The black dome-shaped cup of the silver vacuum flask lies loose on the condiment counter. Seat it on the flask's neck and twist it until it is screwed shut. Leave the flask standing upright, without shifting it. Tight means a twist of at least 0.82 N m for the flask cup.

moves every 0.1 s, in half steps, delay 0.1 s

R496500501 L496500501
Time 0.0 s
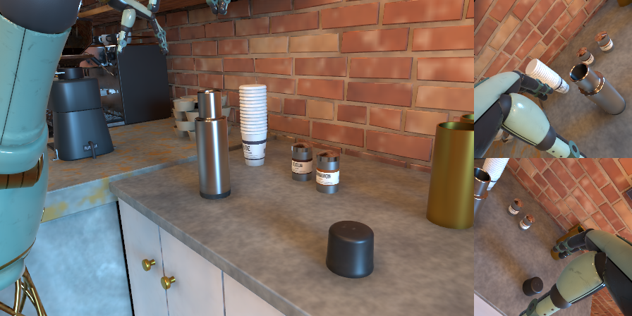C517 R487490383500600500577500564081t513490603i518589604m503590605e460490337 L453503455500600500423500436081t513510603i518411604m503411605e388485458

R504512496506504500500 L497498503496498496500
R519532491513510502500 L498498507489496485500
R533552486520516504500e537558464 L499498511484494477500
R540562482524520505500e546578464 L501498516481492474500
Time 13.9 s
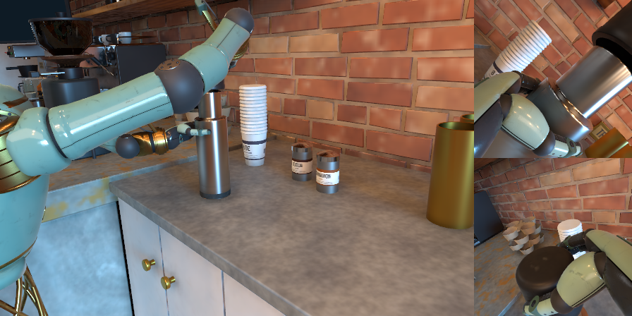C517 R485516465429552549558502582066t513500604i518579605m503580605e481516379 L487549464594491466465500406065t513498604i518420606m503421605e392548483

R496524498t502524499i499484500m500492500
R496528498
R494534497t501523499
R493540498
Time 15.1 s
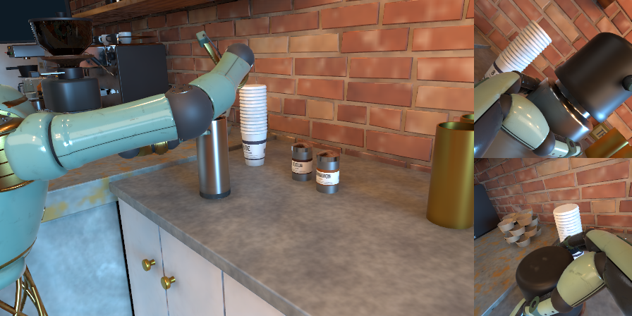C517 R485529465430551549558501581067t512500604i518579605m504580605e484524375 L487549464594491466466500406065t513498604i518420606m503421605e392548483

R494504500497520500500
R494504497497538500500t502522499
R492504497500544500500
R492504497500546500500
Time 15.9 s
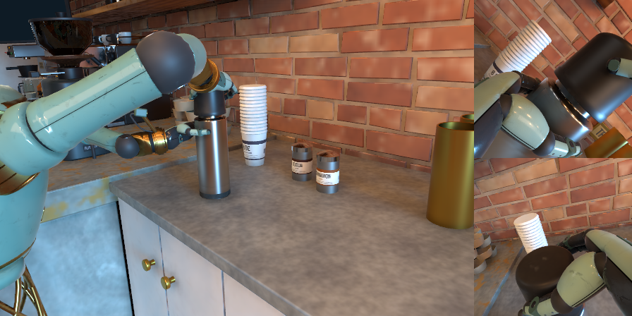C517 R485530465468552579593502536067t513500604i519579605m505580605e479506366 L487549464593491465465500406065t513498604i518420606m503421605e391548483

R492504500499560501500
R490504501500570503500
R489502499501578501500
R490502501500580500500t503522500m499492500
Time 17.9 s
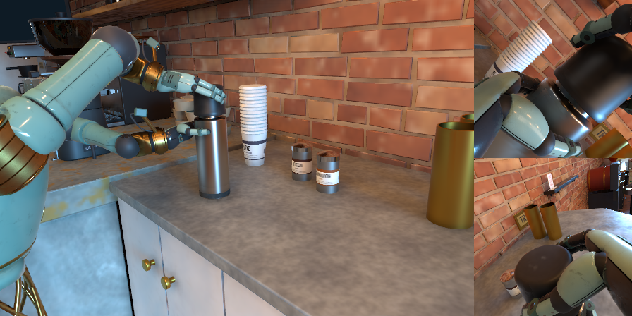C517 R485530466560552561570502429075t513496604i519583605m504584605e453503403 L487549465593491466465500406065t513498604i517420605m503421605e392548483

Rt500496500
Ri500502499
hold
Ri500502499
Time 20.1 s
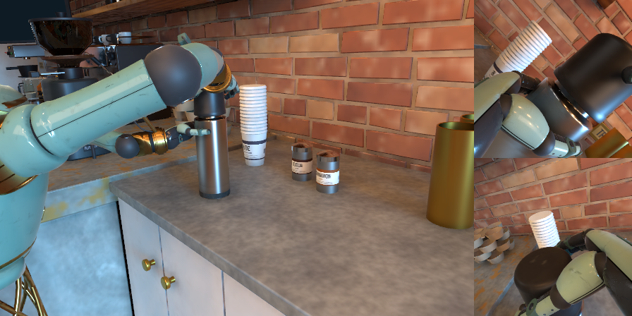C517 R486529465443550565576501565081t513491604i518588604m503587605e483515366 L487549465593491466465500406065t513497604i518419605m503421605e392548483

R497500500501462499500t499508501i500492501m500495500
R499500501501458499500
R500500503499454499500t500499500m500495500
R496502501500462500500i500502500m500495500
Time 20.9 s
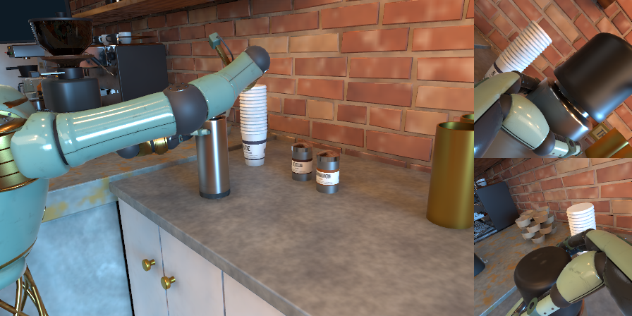C517 R486529465422550538544500590076t513493604i518583606m503580605e482524382 L487549465594491466466500406065t513497604i518419605m503421605e391548483

Rt500522503i500484501m500494500
R496500496499512499500m500493500
R495500494499530499500t501519502i500485501m501491500
R492500491500542500500t501518502
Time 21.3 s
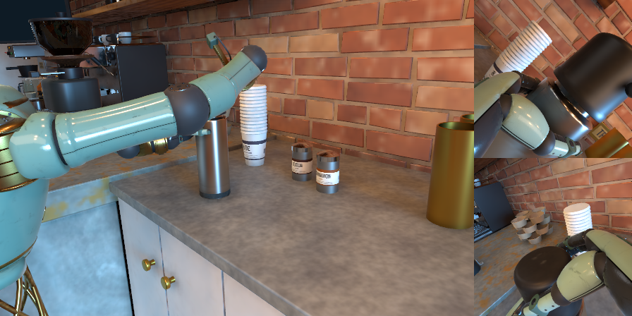C517 R486530465427551546553500585069t512498606i518579606m503579605e484523376 L487549465593491465465500406064t513497604i518419605m503421605e391548483

R492500491500544500500
R492500494500544500500
R492500497500544500500
R490500495500542500500
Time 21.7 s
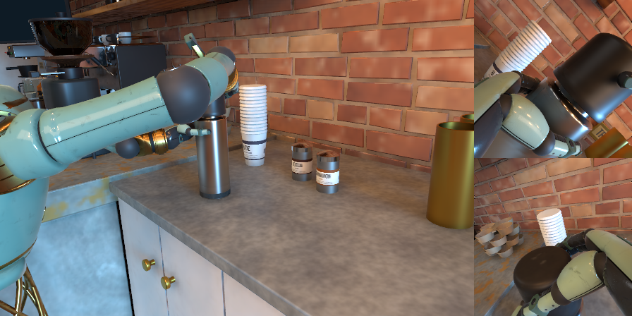C517 R486530465446551567578500562069t513497605i518579606m504579605e483513366 L487549464593491465465500406064t513497604i518419605m503421605e391548483

R490502495500538500500e470436500
R490502495501534501500e480464508
R492502497501534501500
R493502498500536500500
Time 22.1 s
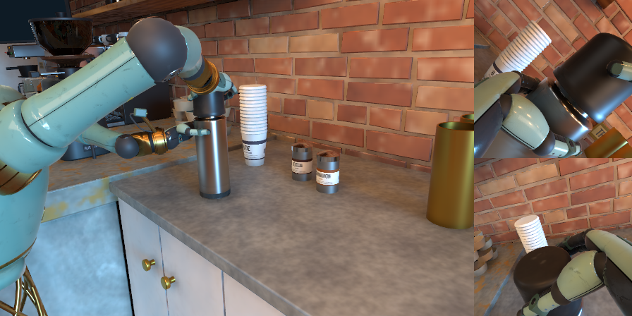C517 R485530465466550579592500540069t513498606i519579606m504579605e478503365 L487549464593491465465500406064t513497604i518419605m503421605e391548483

R493502498499548501500
R492502500500568503500
R487500501501582501500
R486500502501586499500
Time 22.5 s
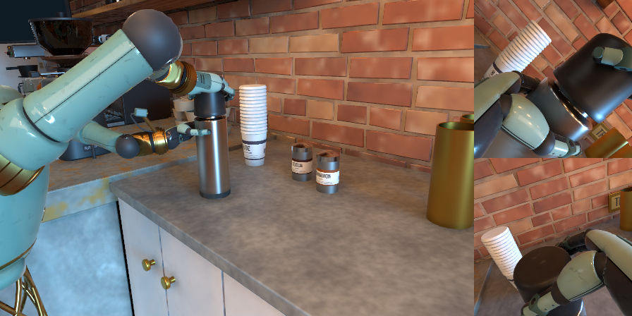C517 R485530465505550586600500494069t513498606i519579606m504579605e473499376 L487549464593491465465500406064t513497604i518419605m503421605e391548483

R487500504500582500500t502518502i498485500m499491499
R489500502500576500500
R490500498500566500500
R492502497500556500500
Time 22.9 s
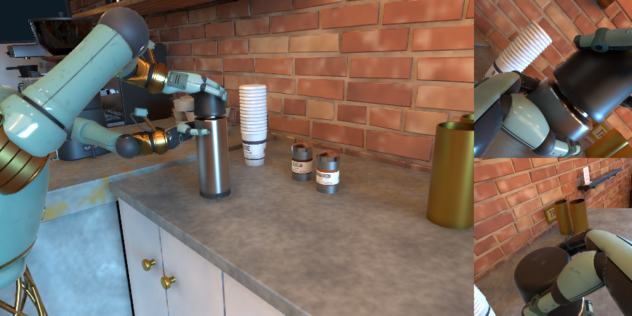C517 R485530465550549571582499442069t512497605i517579606m503579605e458499396 L487549465593491465465500406064t513497604i517419605m503421605e392548483

R492502497500540503500
hold
hold
R499500493500500500500
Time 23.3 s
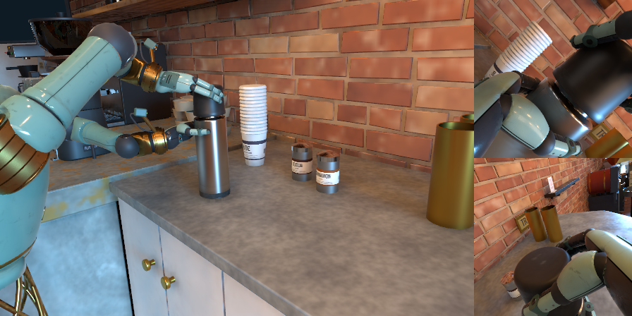C517 R485530465562550561570500429069t512497605i517579606m503579605e452502403 L487549465593491465465500406064t513497604i518419605m503421605e392548483

hold
Rt501509502i500493501m500496500
Rt499500500i501500500m501500500
Rt500499500i500501500m500502500
Rt500499500i500502500m500502500
Rt500499499i499503500m500503500
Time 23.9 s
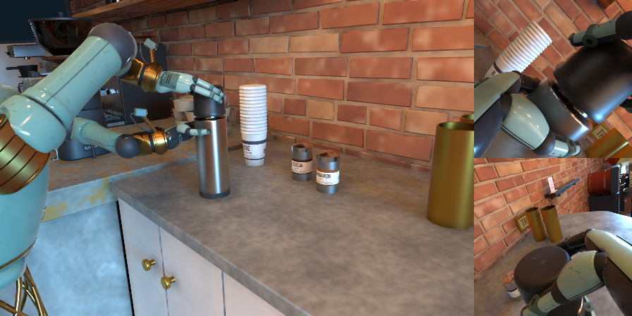C517 R485530465562550561571500429074t512495605i518582605m503581605e452502403 L487549465593491465465500406064t513497604i518419605m503421605e392548483

Rt500499500m500503500
Ri500502500
Rt500499500i500503500m500505500
Rt500499500
Rt500498500i500502500
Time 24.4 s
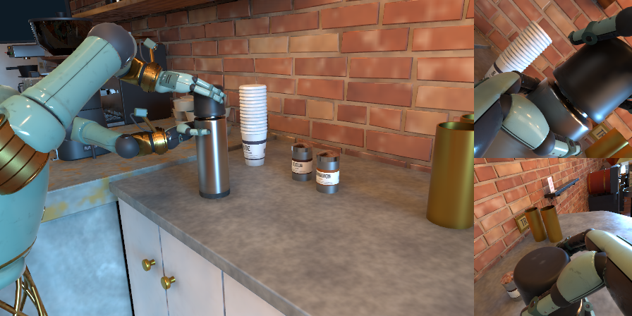C517 R485530465562550561570500429080t512493604i517586605m503586605e452502403 L487549465593491465465500406064t513497604i518419605m503421605e392548483

hold
hold
hold
hold
R502500496500484500500i501501500
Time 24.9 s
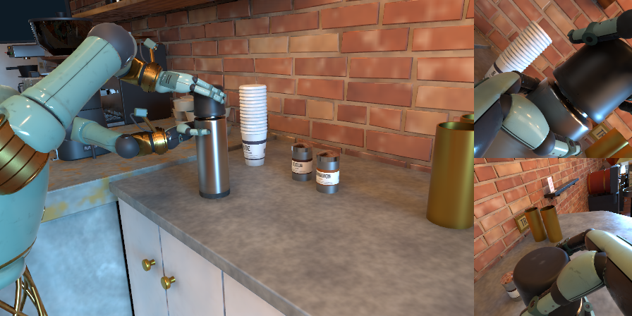C517 R485530465562550561570500429081t512492604i517587605m503588605e452502403 L487549465593491465465500406064t513497604i518419605m503421605e392548483

R506500495500454500500
R510500491500430500500
R510500488501416501500
R509502492500410503500e585516388
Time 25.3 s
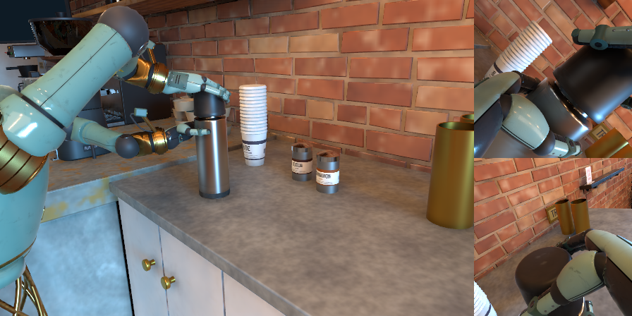C517 R485530465527550582595500469081t512491604i518588605m503588605e466497385 L487549465593491466465500406064t513497604i518419605m503421605e392548483

R509502495499408501500
R507500496500420500500
R504500496501442499500i499499500
R501500499500458500500
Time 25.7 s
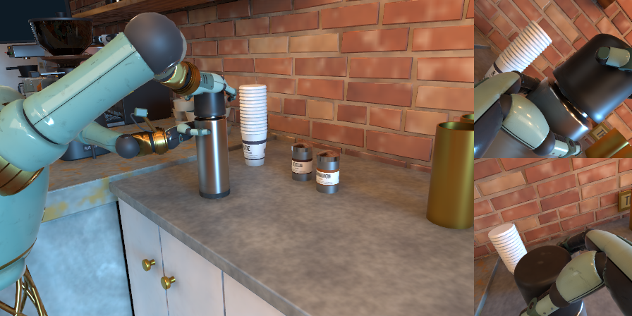C517 R485530465477550584597500526081t512492604i518588605m503588605e478503367 L487549465594491466466500406064t513497604i518419605m503421605e391548483

R500500500500464500500
R500502500500466500500e501500499
R503500500500468500500e507510505
R501496501501468499500
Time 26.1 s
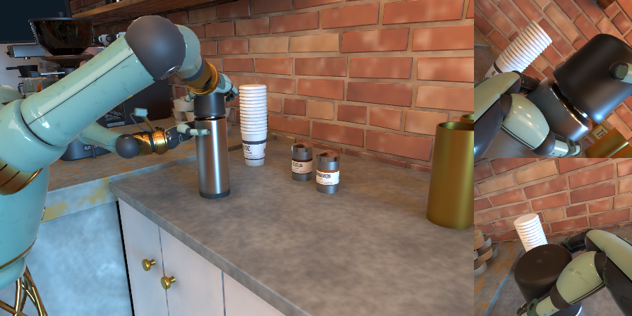C517 R485530465456550574586501550081t512492604i517587605m503588605e479504365 L487549465593491466465500406064t513497604i517419605m503421605e392548483

R500498500501470499500
R500502497500470500500
R499502499500468500500t500499500
R499502499501468499500t500504501i500497501m500497500
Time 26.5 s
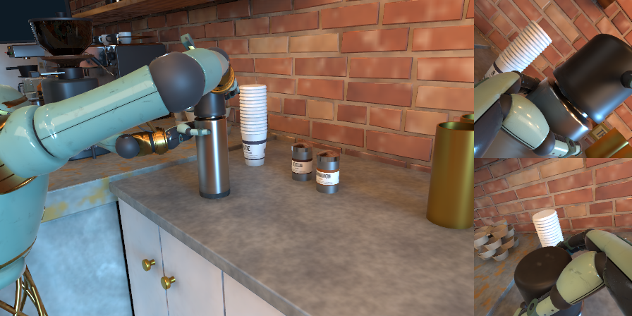C517 R486530465440550563573501569081t512491604i517587605m503588605e484517367 L487549465593491466465500406064t513497604i518419605m503421605e391548483

R499500501500466497500t500507501i500493501m500495500
R499500501499460499500t500505501
R499500501500456500500t501499500i501500500m500495500
R496500501501464499500m500495500
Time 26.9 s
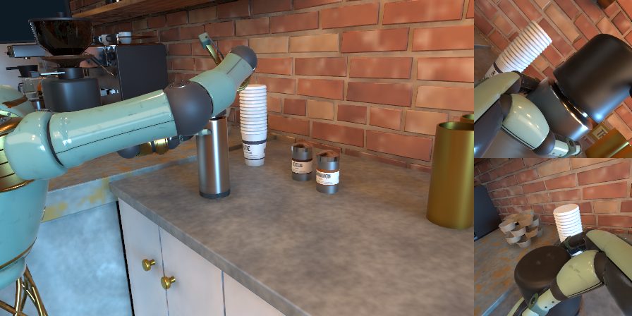C517 R486530465425550543550501587078t513493604i517583605m503583605e483523378 L487549465594491466466500406064t513497604i517419605m503421605e392548483

R492502500501482499500t500499500m500495500
Rm500495500
R495500494t500507502i500495501m500498500
Rt500515503i499490502m501496500
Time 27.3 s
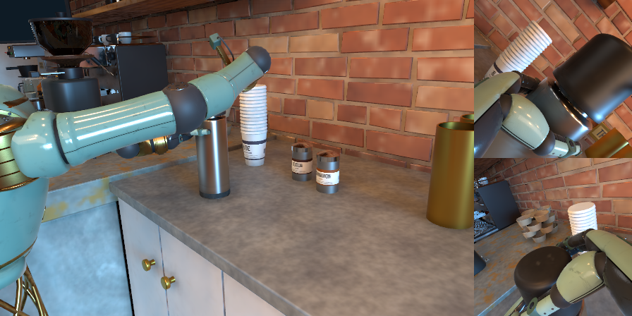C517 R486530465422550537543500590076t513493604i518583606m503580605e481524383 L487549465593491466465500406064t513497604i518419605m503421605e391548483

Rt500522503i499485502m501493500
R494500497500508500500m500492500
R495500494500526500500i500487501m500491500e517508463
R495502491499540499500t501518502
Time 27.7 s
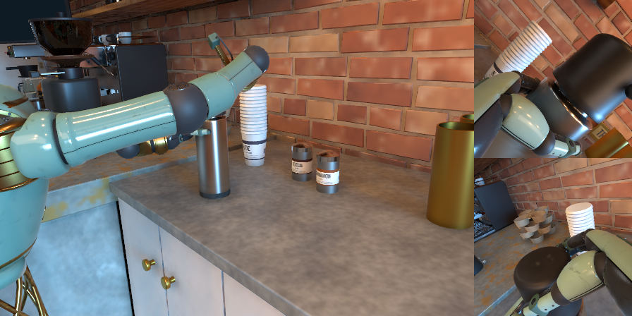C517 R486530466425550544551500586069t512498605i518580606m503579605e483524378 L487549465593491465465500406064t513497604i518419605m503421605e391548483

R492502491500544500500
R492500494500546500500
R490500495500546500500
R490502495501544501500
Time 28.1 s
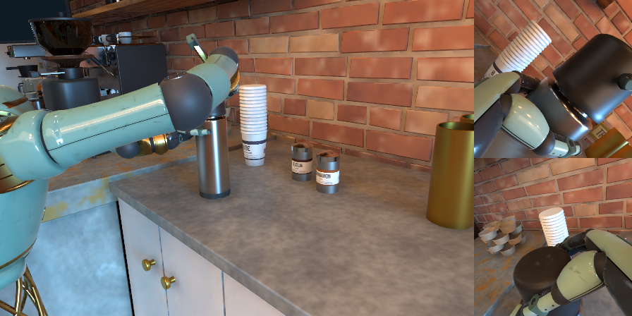C517 R486530465445551566577500564069t513497605i518579606m503579605e484516366 L487549464593491465465500406064t513497604i518419605m503421605e391548483

R490502495501540501500e470428497
R490502495499536501500e471444507
R492502497499536501500e485474513
R493502498500536500500e495492518
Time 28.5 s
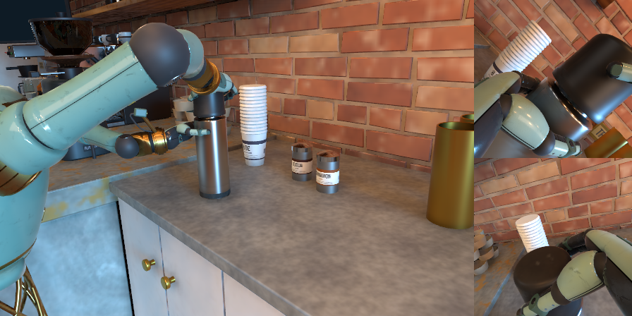C517 R485530465465551579591500540069t513498606i518580606m504579605e479504365 L487549464593491465465500406064t513497604i518419605m503421605e391548483

R493502498501548501500
R490502498501568501500
R487500501500582500500
R487500504500588500500
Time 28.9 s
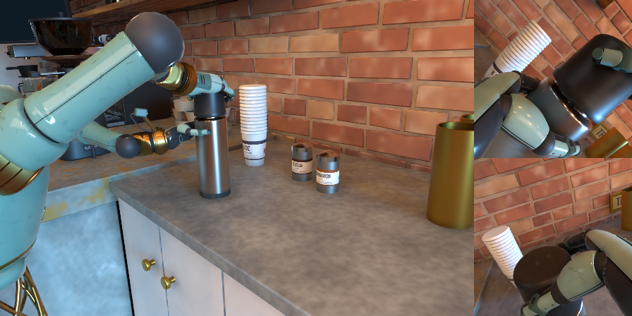C517 R485530465504550586600500495069t513498606i518580606m503579605e473499376 L487549464593491465465500406064t513497604i518419605m503421605e391548483

R487500504500584500500
R489500502500576500500
R492502500500566500500
R492502497500556500500
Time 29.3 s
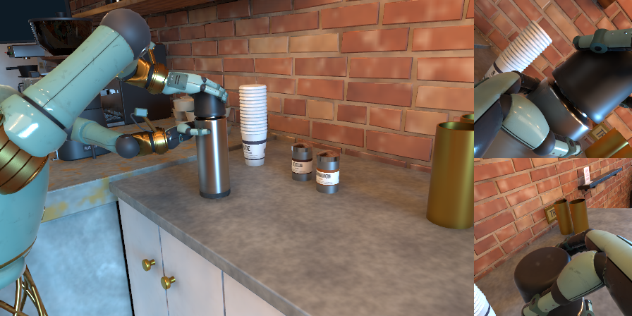C517 R485530466550550571582499443069t512498605i518580606m503579605e458499397 L487549465593491465465500406064t513497604i517419605m503421605e392548483

R493502495501540501500
hold
R497500494500504500500
Lt501465495i500517502m500514499
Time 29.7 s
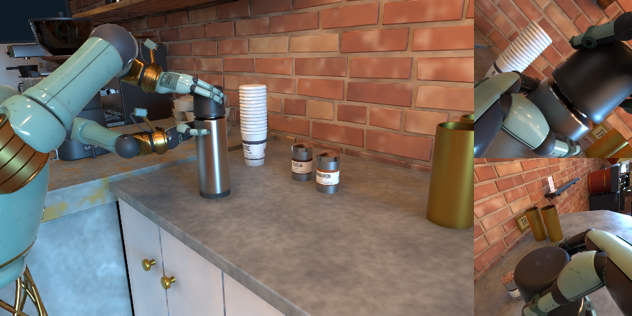C517 R485530465562550561570500429069t512498606i518580606m503579605e453502403 L487549465593491465465500406064t513497604i517419605m503421605e392548483

hold
R499500496t501509502i500494501m500496500
Rt499500500i500499500m500500501
Rt500499500i500501500m500502500
Rt500499500i500502500m500503500
Rt500499500i500503500m500503500
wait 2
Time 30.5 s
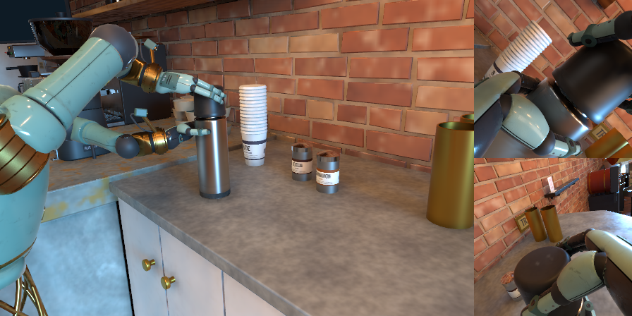C517 R485530465562550561570500429078t512494605i518585605m503584606e453502403 L487549465593491465465500406065t513497604i518418605m503421606e392548483

hold
hold
hold
hold
Rt500501500i500498500
hold
hold
hold
Ri500501500
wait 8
R502500496500484500500
R505500493500456500500
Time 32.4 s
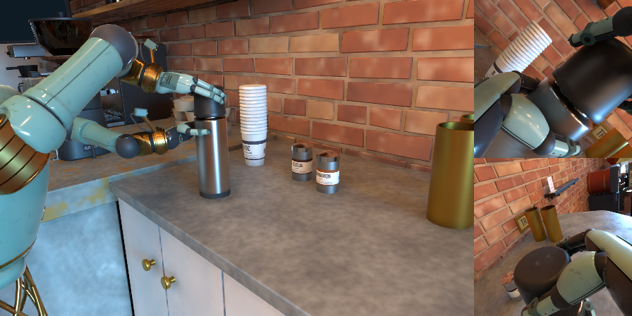C517 R485530465561550562572500430076t512495605i518585605m503584606e454501401 L487549465593491466465500406065t513497604i518418605m503421606e392548483

R508500490500434500500
R509500489499422501500i500501500m500503499
R509500492499416501500e581514393
R506502495499412501500m500502500
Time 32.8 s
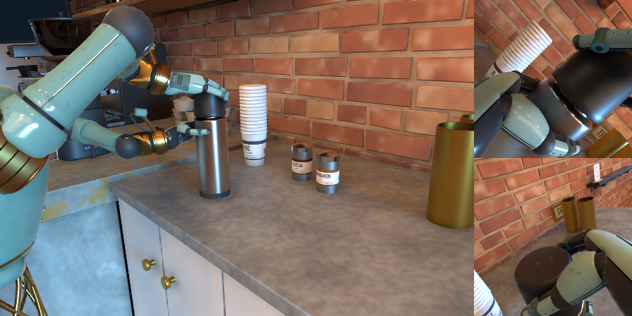C517 R485530465522550583597500474078t512495605i518586605m503585605e470498381 L487549465593491466465500406065t513497604i518418605m503421606e392548483

R507502496500414500500
R506502497499418501500
R503502500499430501500t501505500i499500500m500496500
R500496500503450500500i499500500
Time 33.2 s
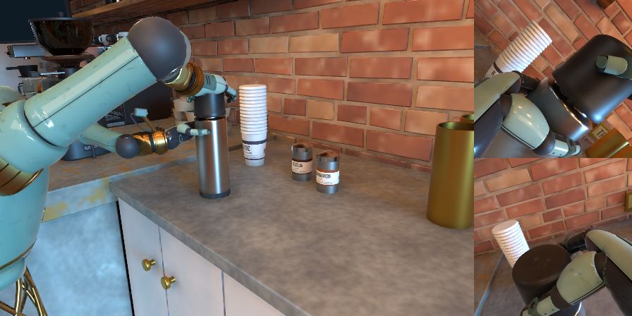C517 R486531465469552580593501536079t512495605i518586605m503586606e478504366 L487549465594491466466500406065t513497604i518418605m503421606e391548483

R500494503504466499500i500499500m500496500
R498496504503470497500t500504500i501500500m500496500
R499500501501472499500t500499500m500495500
R499500496500482500500
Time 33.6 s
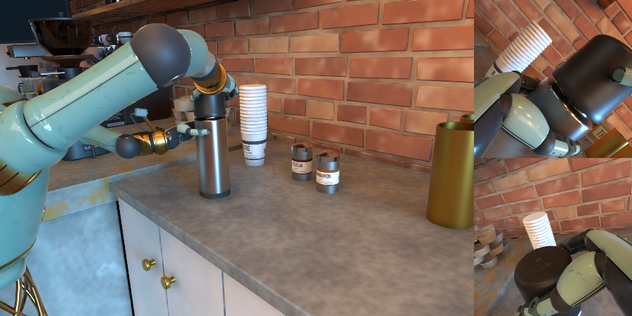C517 R486530465449550570581500559073t513499604i517587605m503581605e482511366 L487549465593491466465500406065t513497604i518418605m503421606e392548483

R496500496500492500500t500513501i500490502m500497500
R492500497t501528499i499482503m500494500
Rt502537495i499476502m500489499
Rt501535496i500480502m501488500
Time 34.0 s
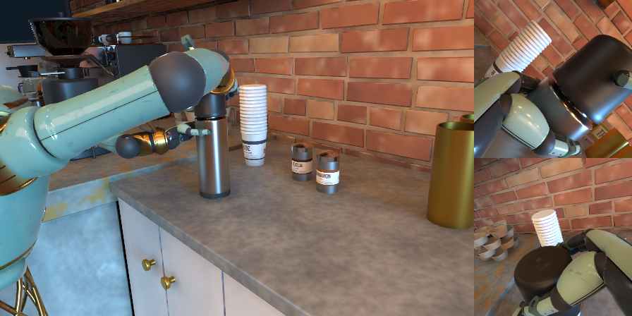C517 R486530465445550567577500564068t513501605i517582606m503581605e483513365 L487549464594491466466500406065t513497604i518418605m503421606e391548483

Rt501535495i500480501m501487499
hold
R496500498500502500500
R496500498501512499500
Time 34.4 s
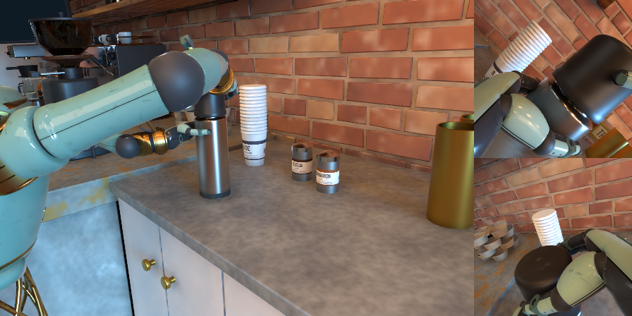C517 R486530465445550567577500563067t513501605i518581606m503580605e483513366 L487549465594491466466500406065t513497604i518418605m503421606e392548483

R493500498501520499500
R492500497500524500500
R492502497499526499500e464440514
R490502495499526499500e483476511
